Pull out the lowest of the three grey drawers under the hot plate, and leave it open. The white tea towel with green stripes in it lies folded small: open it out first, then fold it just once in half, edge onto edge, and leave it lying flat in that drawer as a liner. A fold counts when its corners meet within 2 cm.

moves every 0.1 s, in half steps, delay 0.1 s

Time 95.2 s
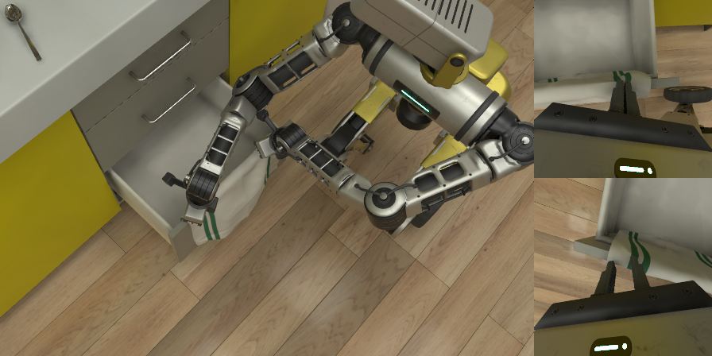C566 R476841375486599503523500597027e512793440 L523840428477589539587501550002e582769356

R499508501
R499510501500500500490
hold
hold
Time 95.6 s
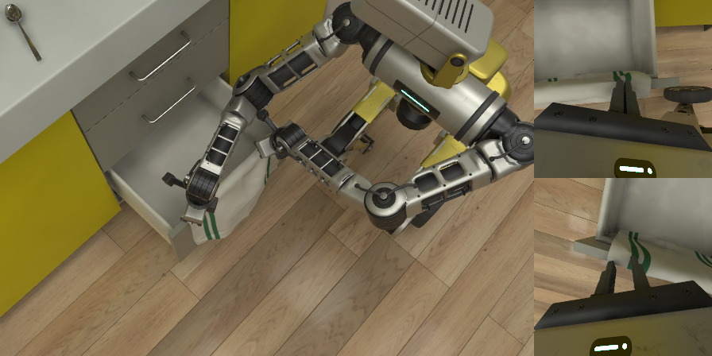C566 R476841375486599503523500597025e512793440 L523840428477589539587501550002e582769356

R500510500500500500497
R500508500
hold
R500508500500500500494
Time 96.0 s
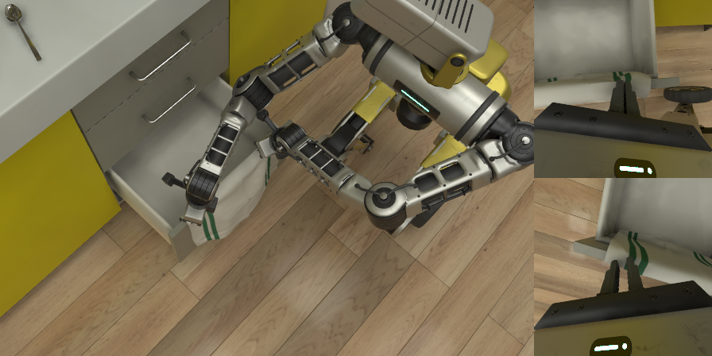C566 R476841375486599503523500597014e512793439 L523840428477589539587501550002e582769356

hold
R500508500499500499495
hold
R500506500499500501500
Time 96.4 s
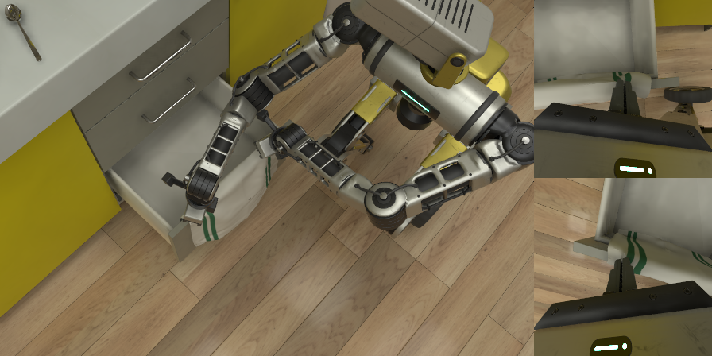C566 R476841375487599503523500597002e512793439 L523840427477589539587501550002e582769356

hold
hold
hold
hold
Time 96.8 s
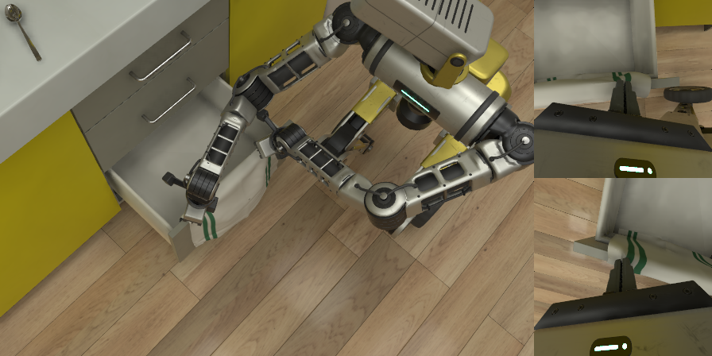C566 R476841375486599503523500597002e512793440 L523840427477589539587501550002e582769356

hold
hold
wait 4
R499476499489502509500 L504476501509500503500
R497446500478502518500 L504446501516500506500
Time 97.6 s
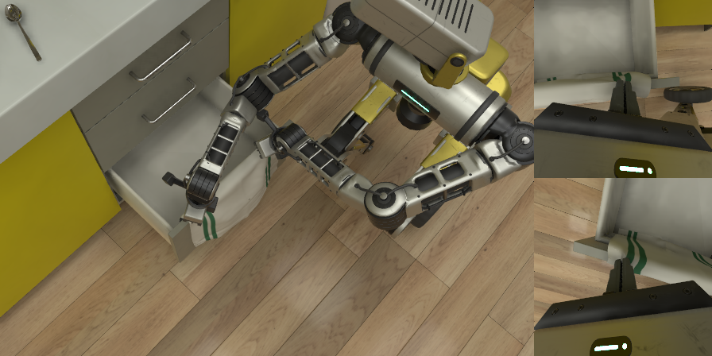C566 R476841375486599502523501597002e512794441 L523840427477589539587501550002e583769354

R496424499471504522500 L500428503519500509500
R496422499471504522500 L499428504519500509500
R494420500474504522500 L500424506520500508500e513480466
R492416503475504521500 L499418507520500508500
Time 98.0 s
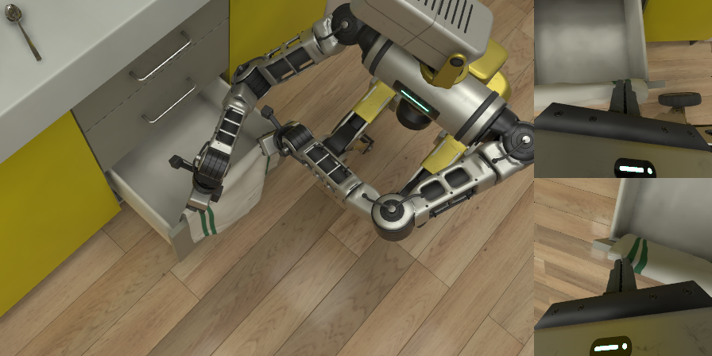C566 R476827376472595486523521595002e511795450 L523827427471582549586500551002e585766348

R489406506475502518500 L496410510519502509500
R489400509475502515500 L495400514520502511500
R488394510474502514500e481478526 L495396517520502511500
R486392512475502515500 L492396517520500511500e502478489
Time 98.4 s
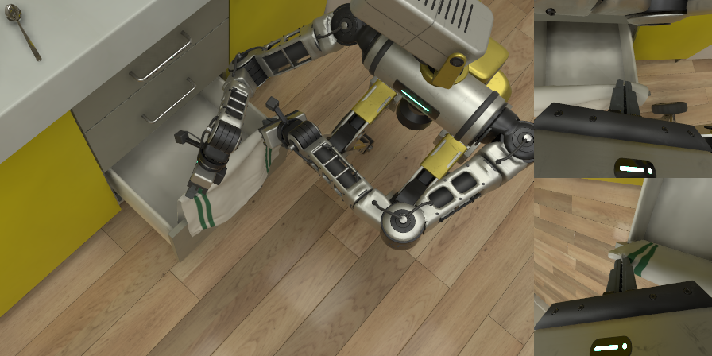C566 R474808377460587471522539589002e509793456 L522808429465573559586500550002e588762342

R482396513479500514500 L488398522519500509500e497476497
R479402516482500511500 L487404523517502508500e493478505
R474414522486500509500 L483416528514502505500e486478515
R468422525492500509500 L477424531510502504500
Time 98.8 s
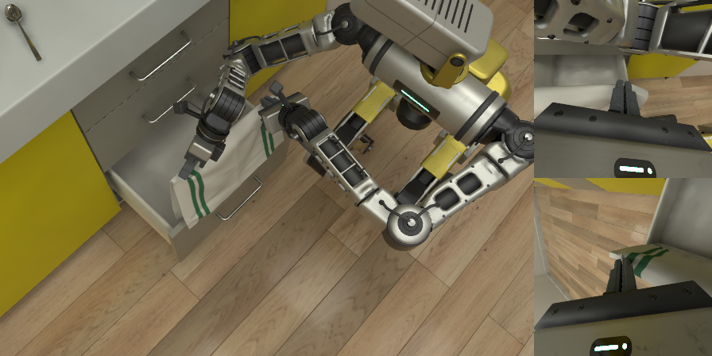C566 R471787381453578459518554582002e505787460 L519787432460562568586500551002e588756340

R464426527493498507500 L474428534509502503500
R464432527495498506500 L476434532507502504500
R475458518 L487460523
L498484511
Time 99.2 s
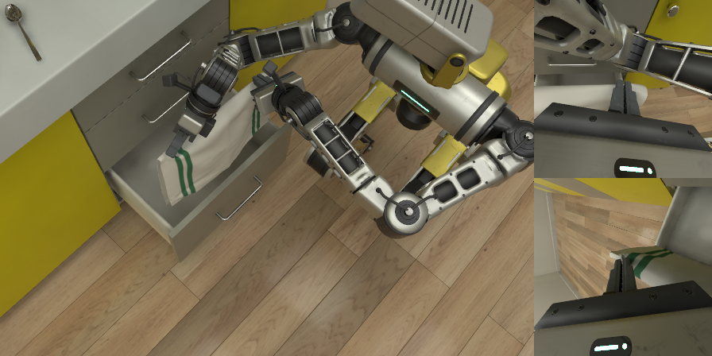C566 R465772387450574455515558580002e501781462 L513771437458557571586500551002e584751345

R496496499
hold
hold
hold
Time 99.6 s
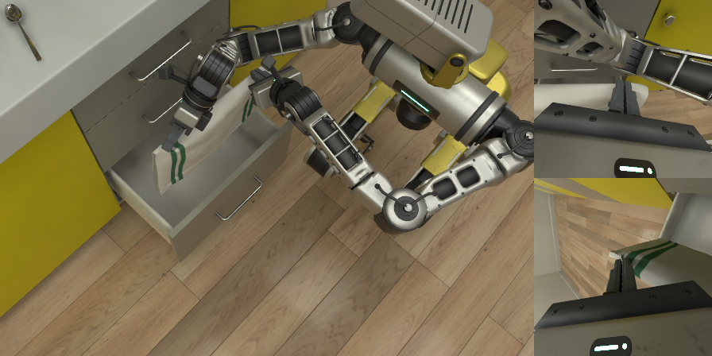C566 R464770388450574455515558580002e501780462 L512769438458556571586500551002e583751346

hold
hold
hold
hold
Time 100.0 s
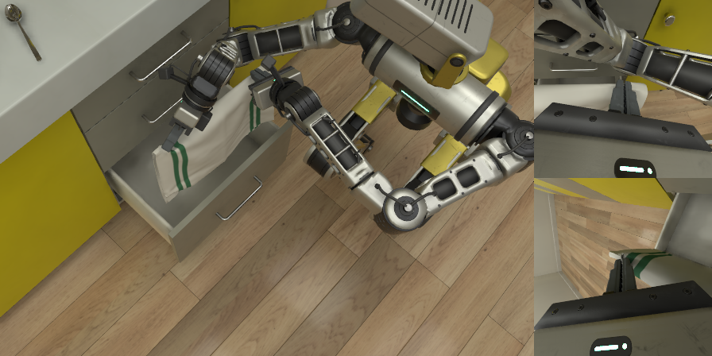C566 R464770388450574455515558580002e501780462 L512769438458556571586500551002e583751346

hold
hold
hold
hold
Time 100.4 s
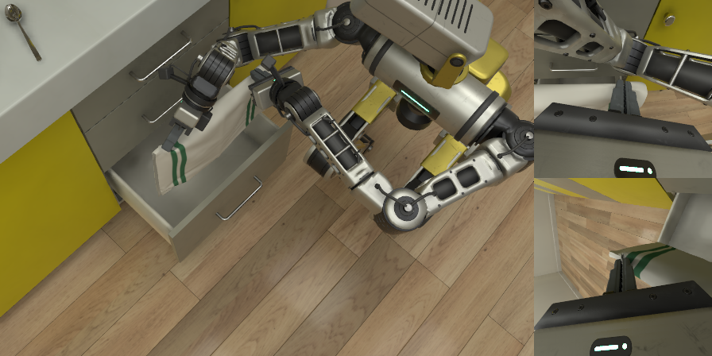C566 R464770388450574455515558580002e501780462 L512769438458556571586500551002e583751346

hold
hold
hold
hold
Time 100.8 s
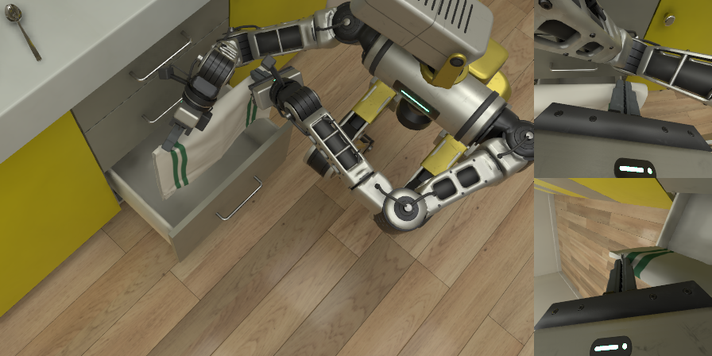C566 R464770388450574455515558580002e501780462 L512769438458556571586500551002e583751346

hold
hold
hold
hold
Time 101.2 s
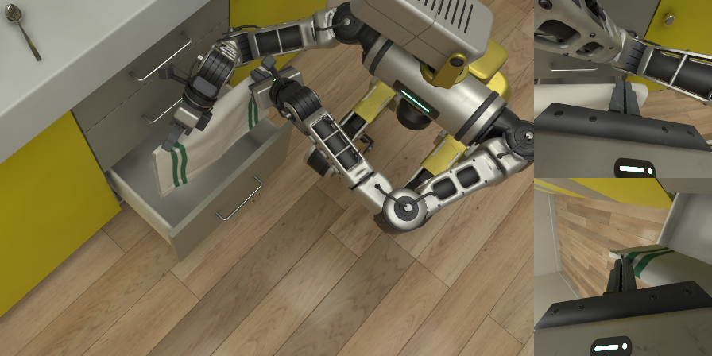C566 R464770388450574455515558580002e501780462 L512769438458556571586500551002e583751346

hold
hold
hold
hold
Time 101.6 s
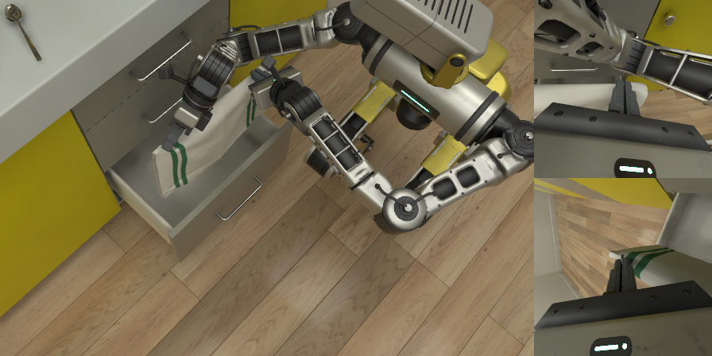C566 R464770388450574455515558580002e501780462 L512769438458556571586500551002e583751346

hold
hold
hold
hold
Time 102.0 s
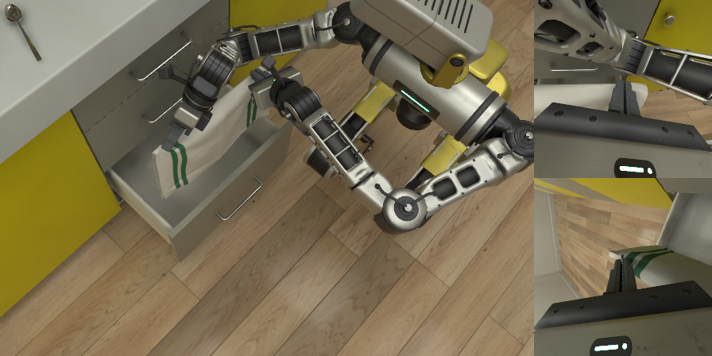C566 R464770388450574455515558580002e501780462 L512769438458556571586500551002e583751346

hold
hold
hold
hold
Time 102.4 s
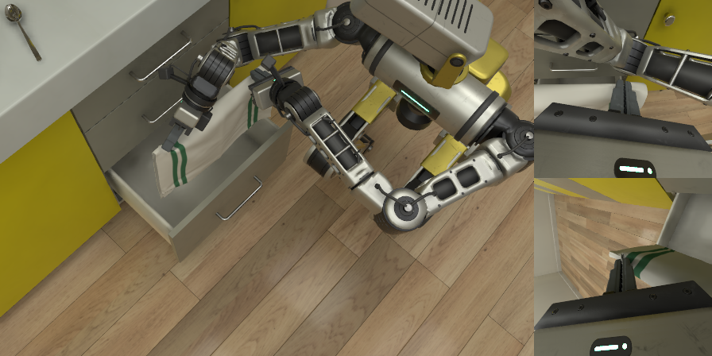C566 R464770388450574455515558580002e501780462 L512769438458556571586500551002e583751346

hold
hold
hold
hold
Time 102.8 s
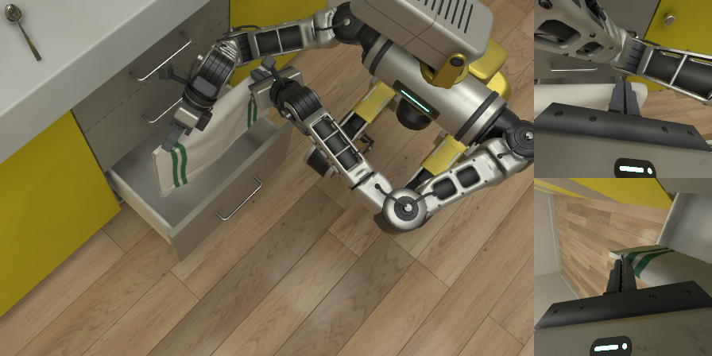C566 R464770388450574455515558580002e501780462 L512769438458556571586500551002e583751346

hold
hold
hold
hold
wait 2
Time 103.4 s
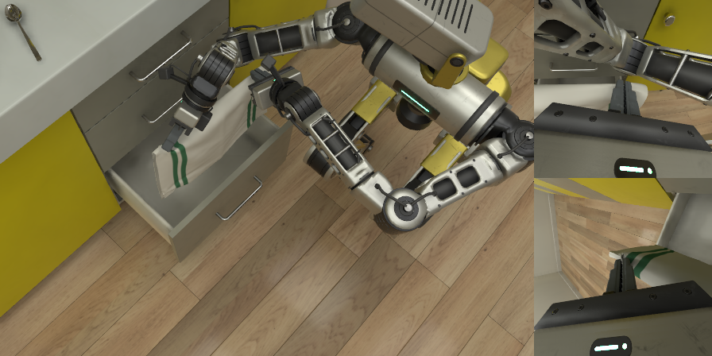C566 R464770388450574455515558580002e501780462 L512769438458556571586500551002e583751346

hold
hold
hold
hold
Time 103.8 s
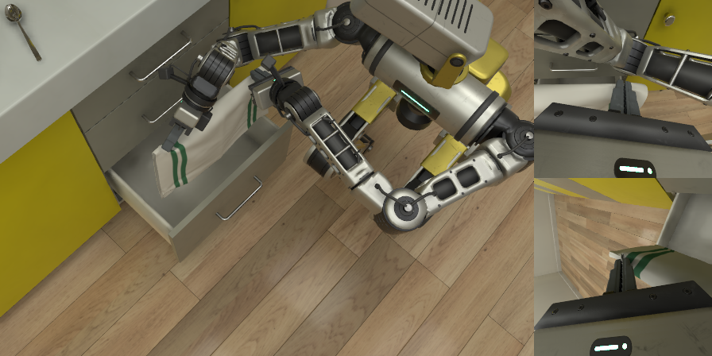C566 R464770388450574455515558580002e501780462 L512769438458556571586500551002e583751346

hold
R500532494501498501500 L506534508500502497500
R503566494 L506568508500504497500
R501582496504498501500 L507584510498506496500e503544506
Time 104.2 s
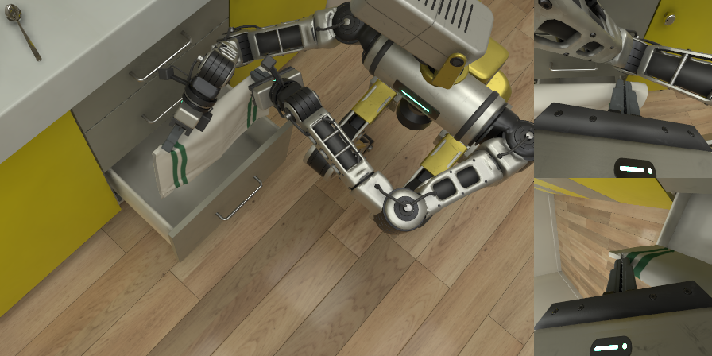C566 R464772388450575456514557581002e501781463 L512772438458557571586500551002e583752346

R501578496504498501500 L509582508497506497500e503538506
R501580496506498500500 L509582508497506497500e503538508
R503582494504498501500 L509584508498506496500e505542510
R503578494504496501500 L510582510498506496500
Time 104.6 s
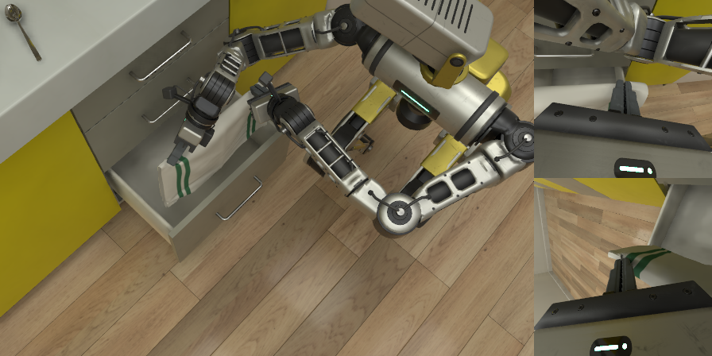C566 R465789387451577459514553583002e506787468 L513789438461559571587500548002e584760347

R501574496506494503500 L509578508497506497500
R500568494507492504500 L509570508496506496500
R498562493507490507500 L510566507496504496500
R498560493507488507500 L510562507496504496500
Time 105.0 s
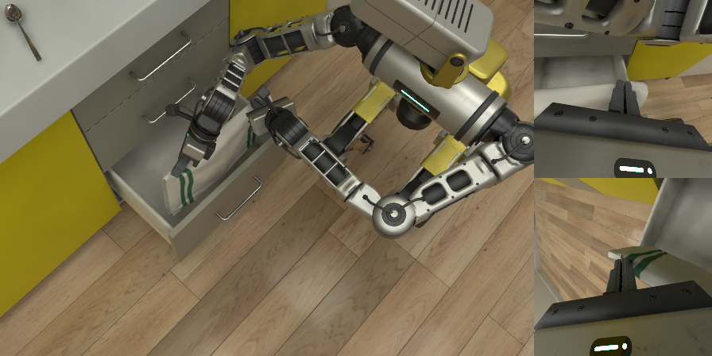C566 R466805387452579461510549587002e510792471 L513805438464561570589500546002e585768349

R500558494507488507500 L509562505496506496500
R498558493507488507500 L510562507494506495500e499522518
R498558493507488507500 L510562507494506495500e499520518
R498558493507488507500 L510560507496506496500e501522520
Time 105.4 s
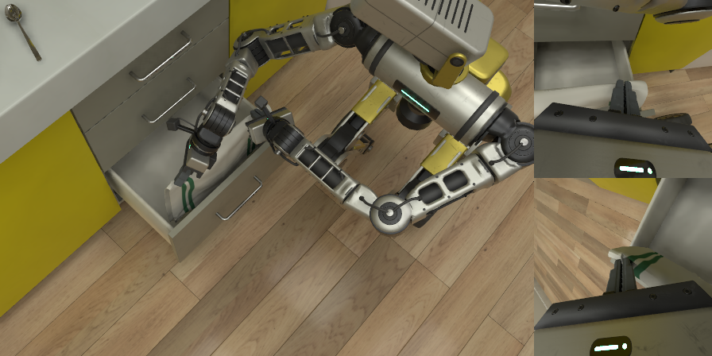C566 R466819386453580463500542591002e513795473 L514819438467565568590500544002e586775353

R498554493507488507500 L510556507496504496500
R497534494 L507536507
hold
R497498494497498503500 L507502510501504499500
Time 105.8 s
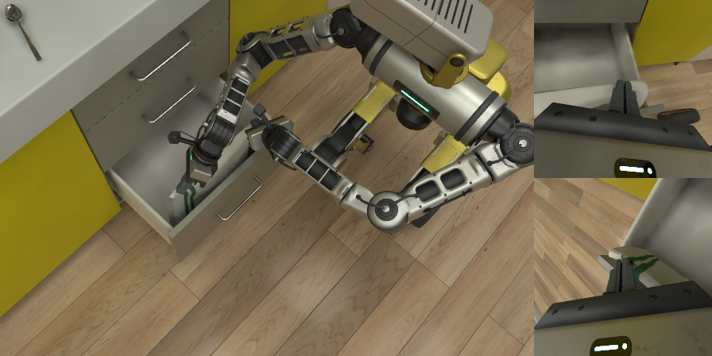C566 R466828386453581465493537593002e514796473 L515828438468568566590500543002e586777355

R497498494
hold
R496498496
hold
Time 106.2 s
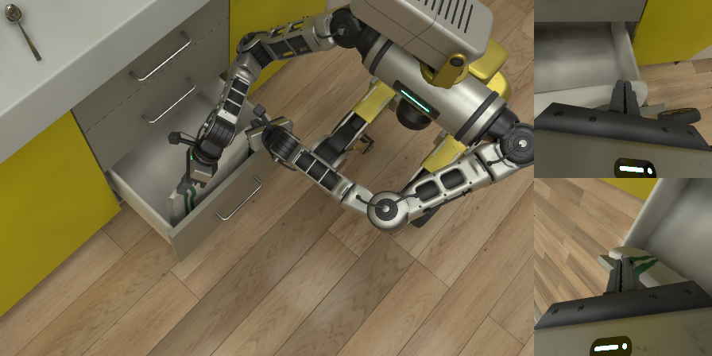C566 R466829386453581464493537593002e514797473 L515829438469568566590500543002e586778355

hold
hold
hold
Re505508494
Re522526485
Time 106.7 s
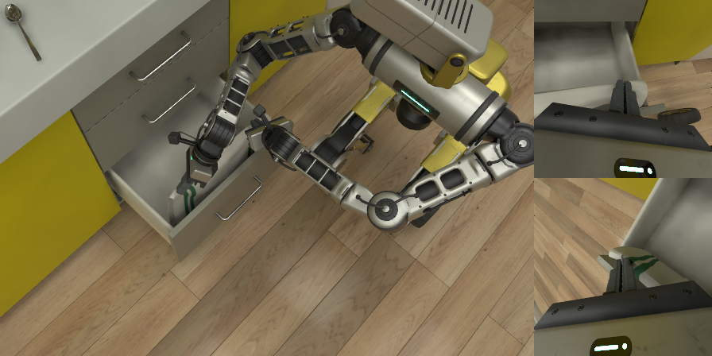C566 R466829386453581464493537593002e514796473 L515829438469568566590500543002e586778355

Re534540475
Re540542469
Re543542466
Re542538463
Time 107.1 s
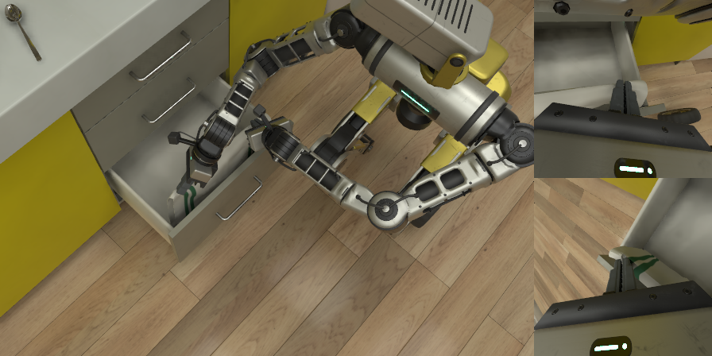C566 R466829386453581464493537593002e523805468 L515829438469568566590500543002e586778355

hold
hold
hold
hold
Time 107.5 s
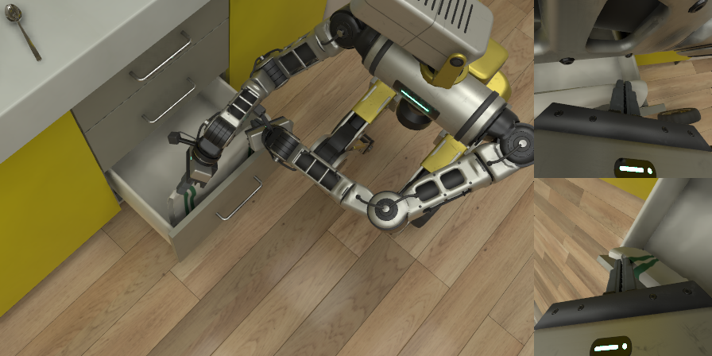C566 R466829386453581464493537593002e526808465 L515829438469568566590500543002e586778355

R494520500 L505520507500498497500
R490542507499500504500 L502538504500496497500
R477550525505500507500 L502538507500496497500
R463544540509500511500 L502526507
R452540551512500514500 L500518506
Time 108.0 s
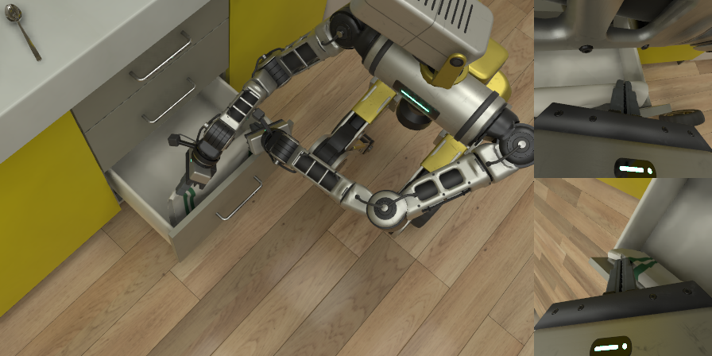C566 R464837390451580466492534594002e528809469 L514835438467569565589500546002e587781358

R451538556513500515500 L500516506501502499510
R451540556513500518500 L502512507
R451548558512500517500 L500508503500500500516
R453552557510500515500 L500500497
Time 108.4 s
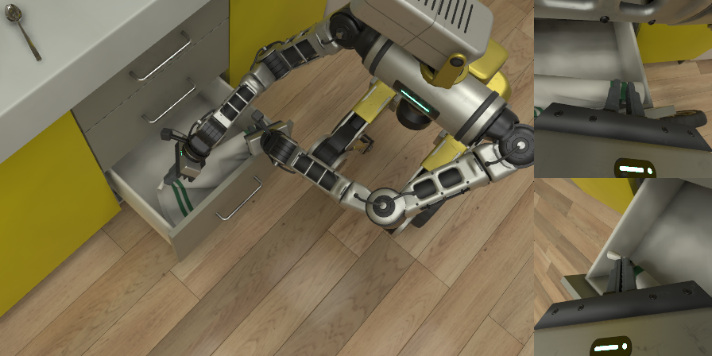C566 R455844400443578473489525596002e528808473 L514837439468568565589499545012e587782359

R452556554509500517500 L504490493
R452560546506500514500 L511476483
R453564541505502513500 L517466475
R453566539503502511500 L519460468
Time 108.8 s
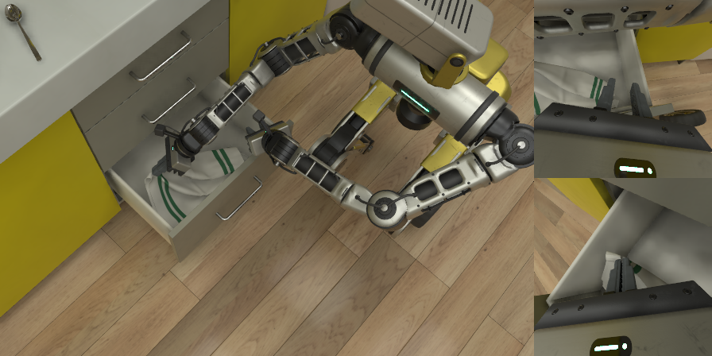C566 R443858413434572478487517598002e529808475 L516834436467569565589499545028e588780354

R453566536505502510500 L520456467e508466450
R459562530505502507500 L521456460e512468449
R468558522503500506500 L522456455
R474552519502500504500 L521458454
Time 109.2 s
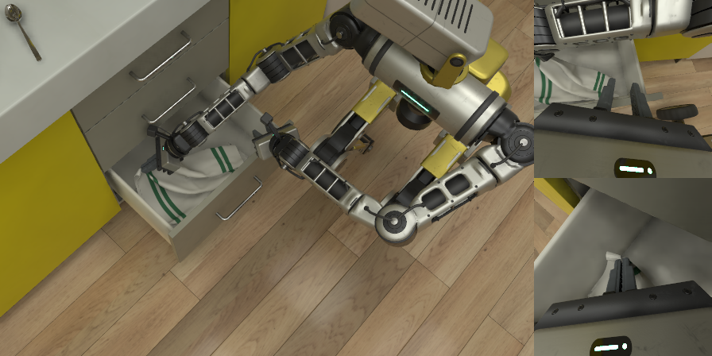C566 R434872420430569481487514598002e527808468 L520825428467569565589499546028e591774343

R475548518502500504500 L521458454
R478546515502500504500 L522460450
R481542512502500504500 L522462447
R490526507 L523464437
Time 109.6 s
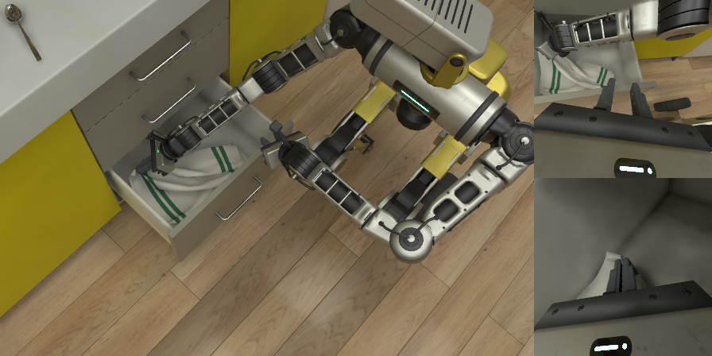C566 R428882423427566481486512598002e523806458 L525816418467569565589499546028e597769333

R499508501500500500511 L526468428e543478450
L526472425
R499500501500500500517 L526474431
L524476433
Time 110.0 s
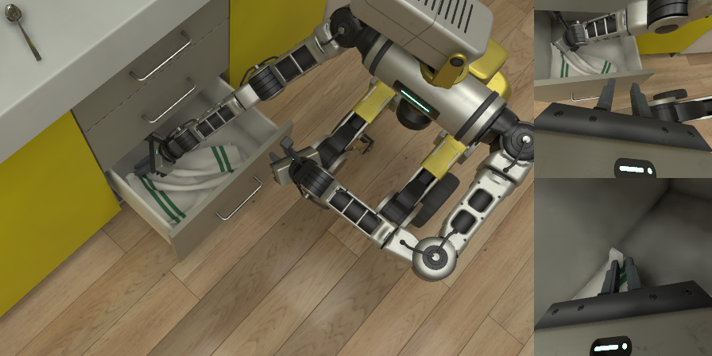C566 R428884424427566481486512598013e522806456 L529810404467569565589499546028e604766325

L522478438
L513486463
L504496487
L500500500
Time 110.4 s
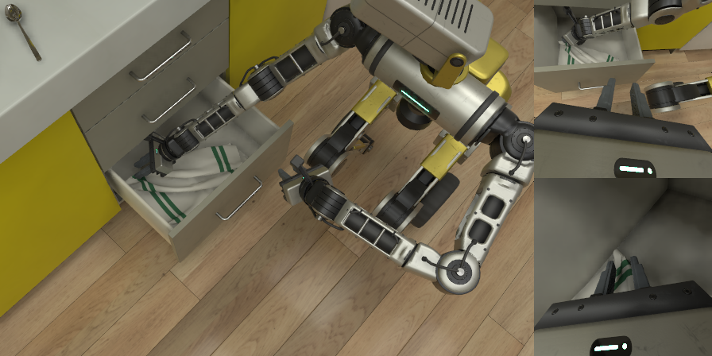C566 R428884424427566481486512598027e522806456 L534805392467568565589499545028e613765319

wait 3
L500500500
hold
Re510506493
hold
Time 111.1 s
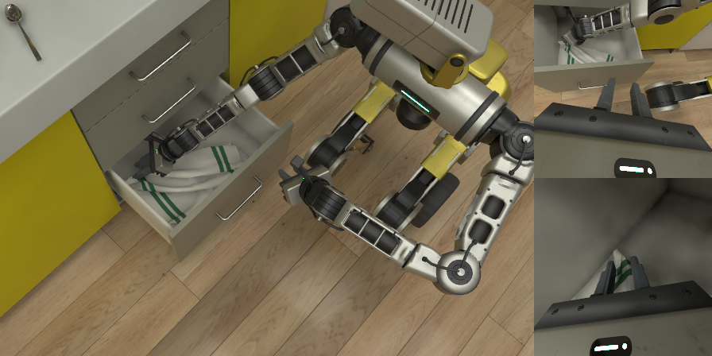C566 R428884424427566481486512598027e522806456 L534805392468569565589499545028e613765319

Re511506488
R500498500
hold
hold
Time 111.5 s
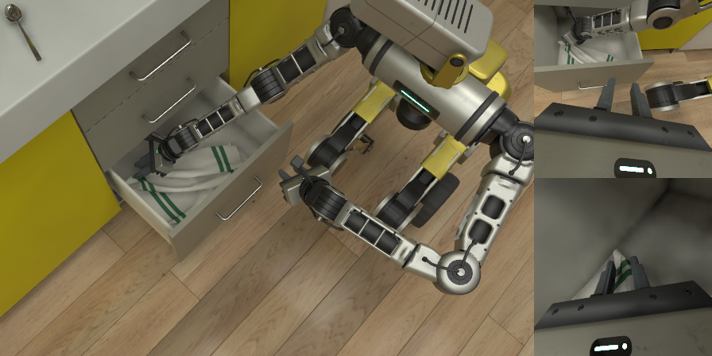C566 R428884424427566481486512598027e524807454 L534805392468569565589499545028e613765319

hold
R511494497503498497500 L510494466500484500500
R525488493504496496497 L522486433499468499500e561472464
R532484492506494497500 L527482418499462499500e575466460
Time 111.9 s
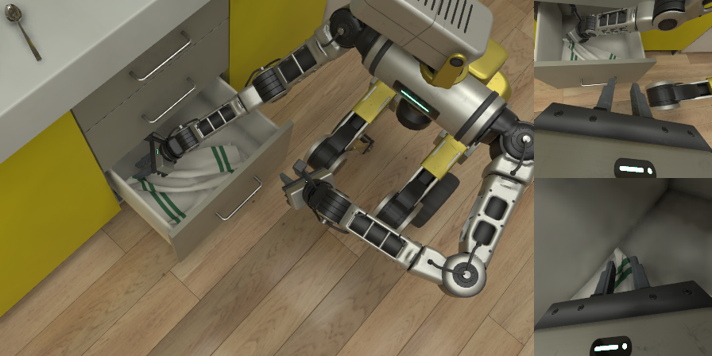C566 R430883423428567482485511598024e527809457 L536804385460569561583499555028e620762315

R534486490504494496500 L525484420499462499500e574470468
R534486490504494496500 L524486421497462500500
R534486490504494496497e529514522 L523484426497464500500
R535490489505492494500 L522486436499466499500
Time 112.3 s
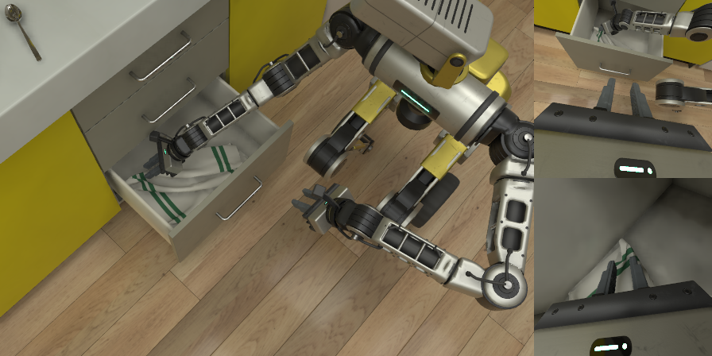C566 R436880422431570481481508598021e532812463 L541801371447570548567500574028e631758310

R538492489507490493500 L518490446499470499500
R541494489509484487500 L513494463500482500500
R543498486513478480500 L509496476500492500500
R545502484516474477500 L504498487
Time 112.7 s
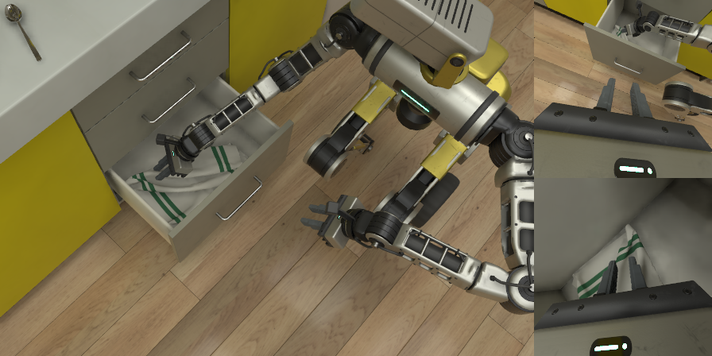C566 R445879419439576479472504596021e536813468 L544799360439570538553500585028e642755308

R548504484515474475500
R550504484515474475500
R550504484515474475500
R549504483515474475500
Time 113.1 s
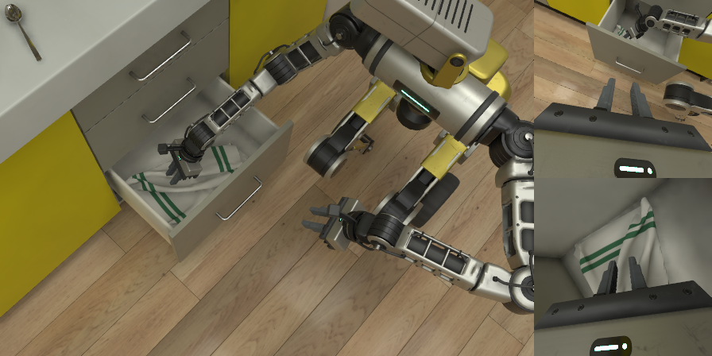C566 R457879415460589479453500588021e532810472 L545799359439570537552500585028e643755308

R545504484513476477500
R528502490508486486500
hold
hold
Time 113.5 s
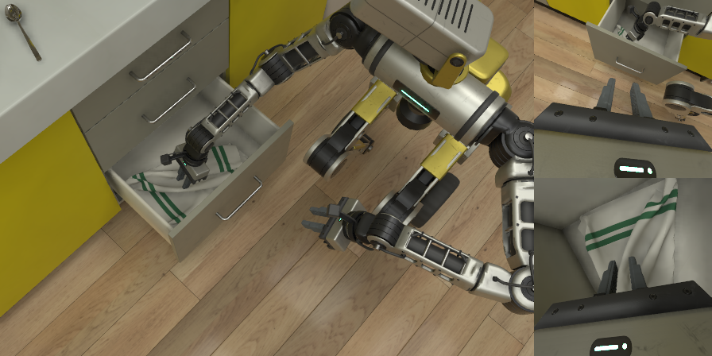C566 R463880413472594481443500582021e529809471 L545799359439570537552500585028e643755308

R500500500500500500500
hold
Re512510490
Re523518481
R500500500e527520474
Re527518471
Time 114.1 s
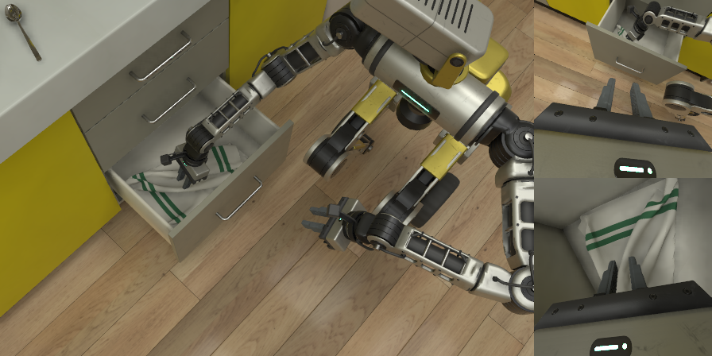C566 R463880413472594481443500582021e532811469 L545799359439570537552500585028e643755308

Re522514477
hold
hold
hold
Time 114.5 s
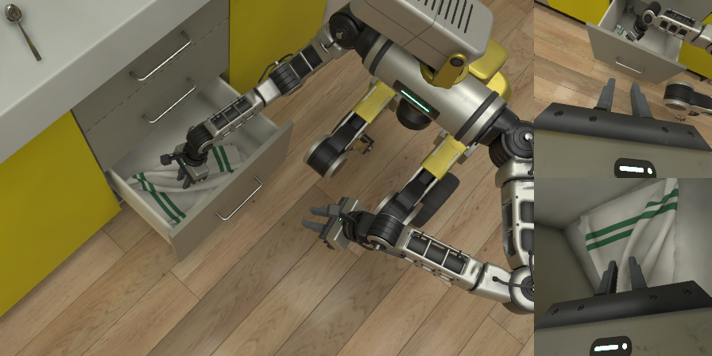C566 R463880413472594481443500582021e536814465 L545799359439570537552500585028e643755308

R510500504501486499500
R522502509506470497500
R526504510506464497500
R526504510506466497500
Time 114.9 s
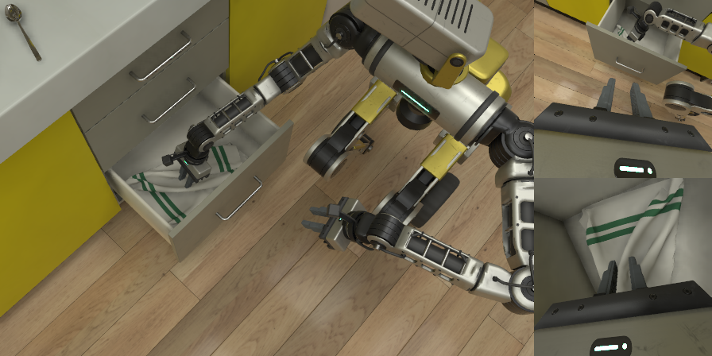C566 R465880414475595480435499576021e536814467 L545799359439570537552500585028e643755308

R526502510506466497500
R526502510505466494500
R524502512505464494500
R524502512506464497500
